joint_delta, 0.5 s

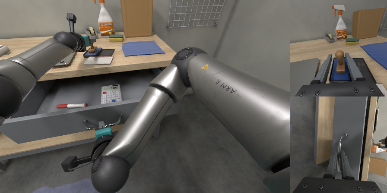R joints 89 4 -122 129 -164 97 42, 371 74 48, 84 21 -50, 52 -2 86, 11. L joints 83 13 -72 37 -143 22 36, 787 113 228, 96 -14 -24, -15 -99 0, 44. Torso joints 86. Camera 92 -20 416, 73 -17 -66, -23 -97 0

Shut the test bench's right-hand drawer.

R502498501500505495493489 L476638506807465685591500
